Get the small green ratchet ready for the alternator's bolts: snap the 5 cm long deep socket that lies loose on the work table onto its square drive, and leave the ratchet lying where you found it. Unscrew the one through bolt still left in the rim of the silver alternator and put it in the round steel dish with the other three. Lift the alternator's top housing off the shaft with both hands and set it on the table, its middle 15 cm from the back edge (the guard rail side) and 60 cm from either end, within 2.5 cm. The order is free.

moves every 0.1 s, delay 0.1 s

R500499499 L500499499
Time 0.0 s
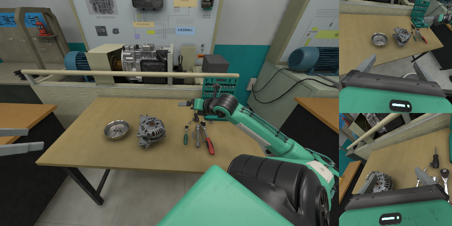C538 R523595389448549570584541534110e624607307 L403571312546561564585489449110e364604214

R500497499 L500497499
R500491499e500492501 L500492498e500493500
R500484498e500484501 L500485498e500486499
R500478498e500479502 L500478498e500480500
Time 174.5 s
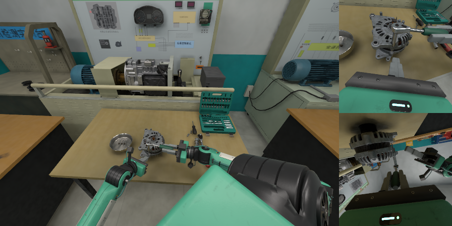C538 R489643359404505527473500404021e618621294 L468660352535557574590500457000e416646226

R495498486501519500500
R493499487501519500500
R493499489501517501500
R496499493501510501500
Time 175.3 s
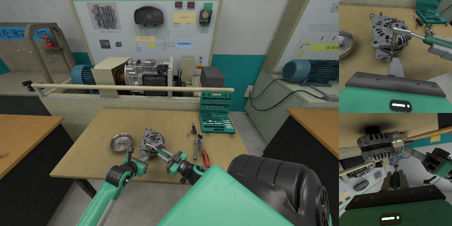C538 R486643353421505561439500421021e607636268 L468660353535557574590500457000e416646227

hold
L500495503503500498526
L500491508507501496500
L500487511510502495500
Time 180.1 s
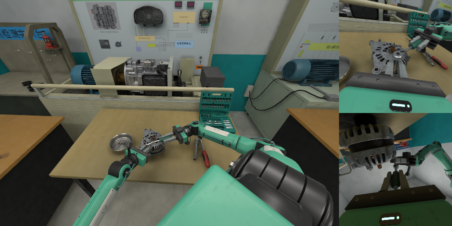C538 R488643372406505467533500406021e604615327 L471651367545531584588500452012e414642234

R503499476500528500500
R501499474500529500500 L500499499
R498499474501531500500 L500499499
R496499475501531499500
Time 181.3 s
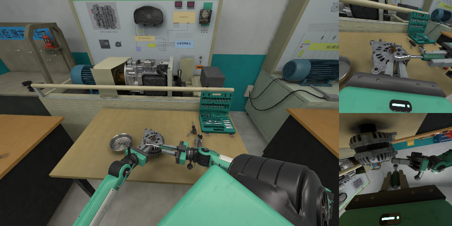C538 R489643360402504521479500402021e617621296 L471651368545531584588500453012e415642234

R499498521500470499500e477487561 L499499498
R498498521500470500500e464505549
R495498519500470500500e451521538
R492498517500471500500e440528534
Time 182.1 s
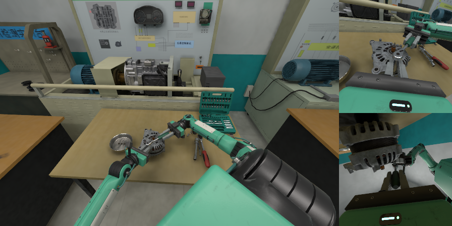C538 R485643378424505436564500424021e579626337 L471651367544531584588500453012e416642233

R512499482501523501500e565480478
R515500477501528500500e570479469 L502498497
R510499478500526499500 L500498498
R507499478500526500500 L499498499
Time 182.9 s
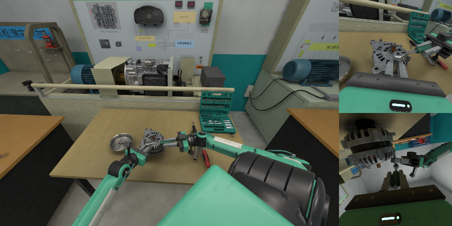C538 R490643366400505497503500400021e615617310 L471651367545531584588500452012e415642234

R496499475500531500500
R493499476501531500500
R491499478501531500500
R497498490500512500500
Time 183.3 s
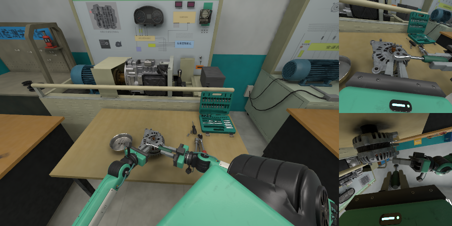C538 R488643356411505545455500411021e615628281 L471650368545531584588500452012e415642234

R506499508500486500500 L500500499
R511499520500470500500e527464567 L501500501
R510499522499468500500
R505499521499468499500
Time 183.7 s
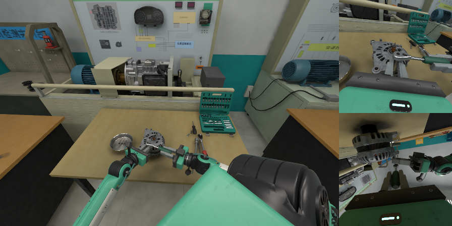C538 R489643359404504529471500404021e617622294 L471651368545531584588500453012e415642234

R501498521500469499500
R499498521500469499500
R497498521500470500500e465501553
R494499519500471500500e452518541
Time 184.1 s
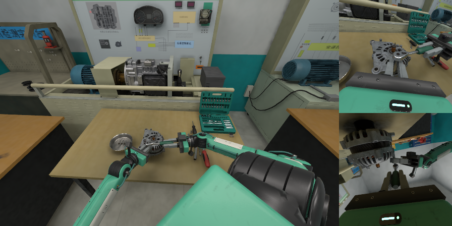C538 R490643367401505487513500401021e612616316 L471651368545531584588500453012e415642234

R492499517500471499500e441526535
R490499515500471499500e431525535
R487499512500471500500e427513538
R489499507500478501500e447499533
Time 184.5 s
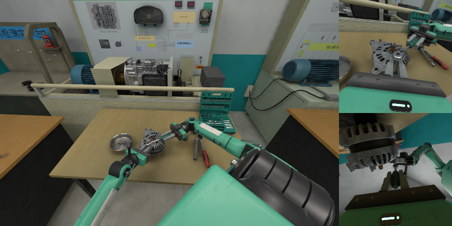C538 R487643376417505445555499417021e588625333 L471651367544531584588500453012e416642233

R500499494501501501500e510489506
R511499483501522500500e562480480
R515498478501528500500e572472473
R511499479500525500500e557471476
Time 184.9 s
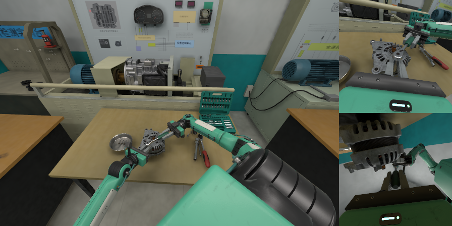C538 R486643376417505445555500417021e590620335 L471651367545531584588500453012e416642233

R507500479500524500500 L499499499
R505500478500525499500
R504499476500527499500
R502499475500529500500
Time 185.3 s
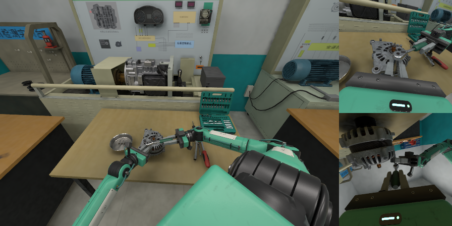C538 R489643369402505483517500402021e612612322 L471651367545531584588500452012e415642233

R499500474500531500500
R496499475500532500500 L500499499
R494499476500532500500
R491499477500531500500
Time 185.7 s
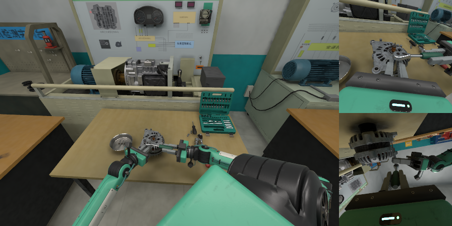C538 R489643359405505530470500405021e618621294 L471651368545531584588500452012e415642234

R492499482500525500500 L501499499
R496499491500513500500
R500499497
hold
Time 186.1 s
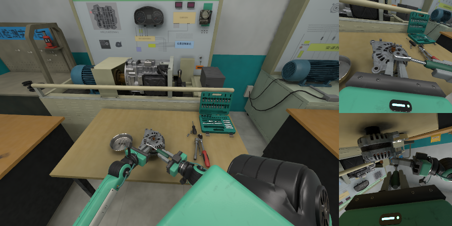C538 R487643353422506562438500422021e607636266 L471651368545531584588500453012e416642234

hold
R506499507501487500500
R511499516501474500500
R511499522500469500500e531456581
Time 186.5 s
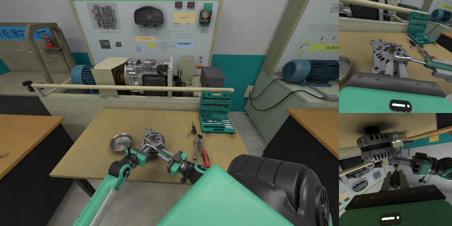C538 R488643355413505550450500413021e616627283 L471651368545531584588500453012e416642235

R508499522499469500500e513464573
R504499521500469499500
R502498521500469499500
R500498522500470499500e476488559
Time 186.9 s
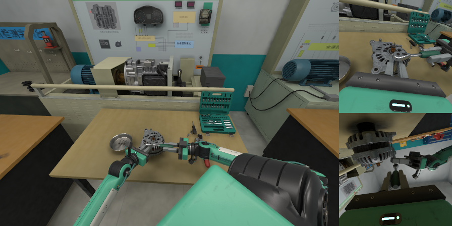C538 R490643363400504508492500400021e618616306 L471651368545531584588500453012e415642234

R498498521500471499500e463509545
R495499519500471500500e450524536
R492499517500471500500e439529533
R489499516500471500500e428527533
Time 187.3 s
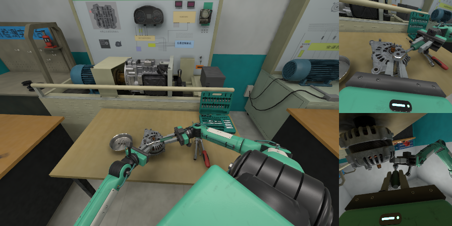C538 R488643374410505457543500410021e595621331 L471651367545531584588500453012e416642233

R486499514500470500500e418521534
R492499505500483500500e453509519
R504499491501509500500e526495490
R514499480501526500500e571483471
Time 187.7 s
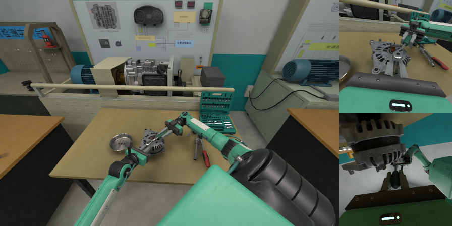C538 R485643379427505431569499427021e576626339 L472651367545531584588500453012e417642232

R515499476501528500500e569482463
R510499477500527500500
R507499477500527500500
R505499476500527500500
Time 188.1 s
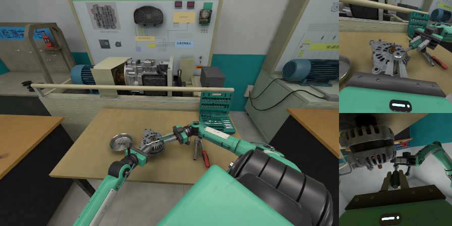C538 R489643372405505468532500405021e603620323 L471651367545531584588500453012e415642233

R503499474500529500500
R501499473500531500500 L500499499
R498499473500531499500
R495499474500531499500
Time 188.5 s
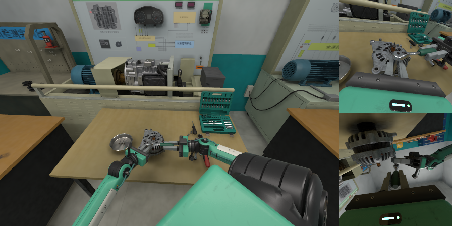C538 R490643363401505513487500401021e616622298 L471651367545531584588500452012e415642234

R492499476501531500500
R492498480501527500500
R499498495500504500500
R508499512500480500500
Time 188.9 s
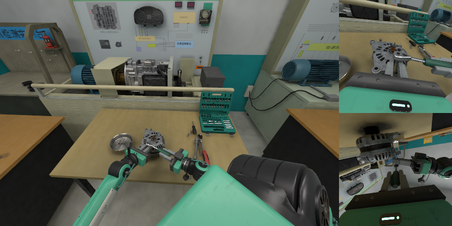C538 R487643354418505556444500417021e611632273 L471651368545531584588500452012e415642234

R511499521500469500500e518474557
R509499522499468500500e506480559
R504498521500469499500e497483563 L499499498
R501498522500469499500
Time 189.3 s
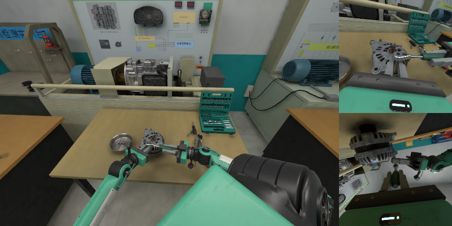C538 R490643362401505513487500401021e615622300 L471651368545531584588500453012e415642234

R498498521500470500500
R497498520500472500500
R494498518500472500500e455508548
R492498517500471500500e440521539
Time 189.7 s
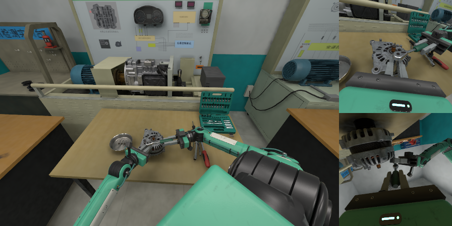C538 R489643372405505468532500405021e601621325 L471651367545531584588500453012e416642233

R489498515500471500500e430522537
R487499513500471500500e426510540
R491498505500482500500e455500526
R503499492501506500500e521492496
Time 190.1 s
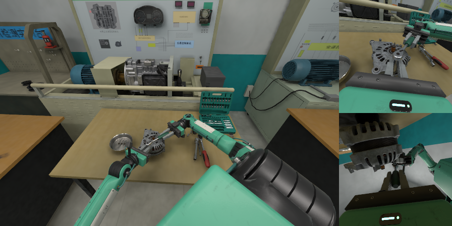C538 R485643379424505435565500424021e578626338 L471651367545531584588500453012e416643233

R513499480501524501500e566487471
R515500476500529501500 L502498498
R510499477500527500500 L500498498
R506499477500527499500 L499499499
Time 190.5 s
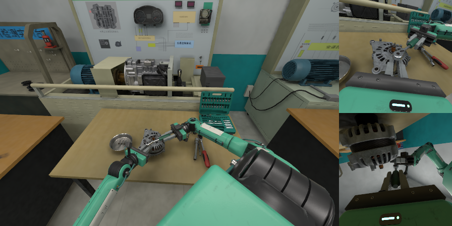C538 R488643374410505457543500410021e597621328 L471651367545531584588500453012e415642233

R505499475500529499500
R503500473500530500500
R501500473500531500500
R497499474500531500500 L500499499
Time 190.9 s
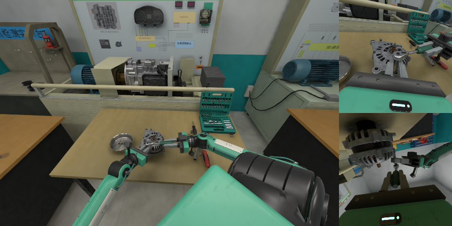C538 R490643365400505501499500400021e614621305 L471651367545531584588500452012e415642234

R495499474501531500500 L500499499
R492499475501531500500
R492498480500527500500
R499498496500504500500
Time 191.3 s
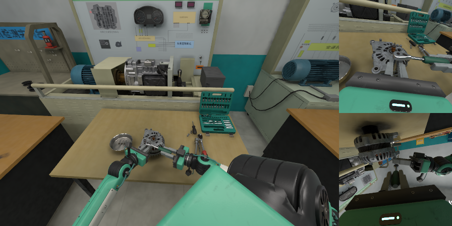C538 R488643355412505548452500412021e614630278 L471651368545531584588500452012e415642234

R508499512500479500500
R511500522500469500500e516476554
R509500523499469500500
R504499522500469499500
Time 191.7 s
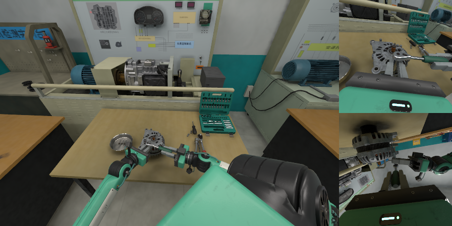C538 R489643358405505531469500405021e616626286 L471651368545531584588500453012e415642234

R501498522500469499500 L499499498
R498498522500470500500
R496498521500470500500e465498559
R493498518500471500500e453510549
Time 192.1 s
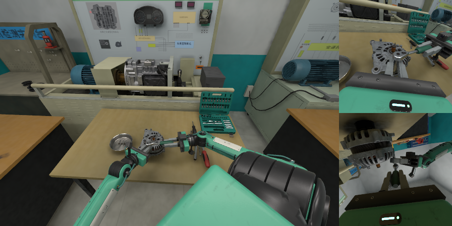C538 R490643368401505483517500401021e610621314 L471651367545531584588500453012e416642233

R491498516500472500500e444516541
R489498513500472500500e438511541
R487498512500472500500e431506541
R491498506500481500500e451503526
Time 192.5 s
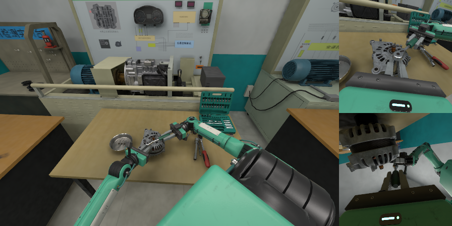C538 R487643377418505443557500418021e587624334 L471651367544531584588500453012e416643233

R502499493501504500500e514495497
R512500481501523501500e564484475
R515499477501528501500e573473471
R511499478500526500500e558473472
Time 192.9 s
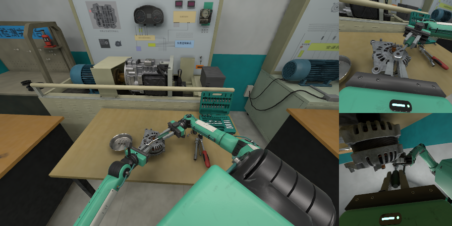C538 R487643376413505451549501413021e598618331 L471651367545531584588500453012e415642233

R507500478500525499500e546483465
R505500477500526499500e538495456
R503500475500528500500
R501500474500530500500
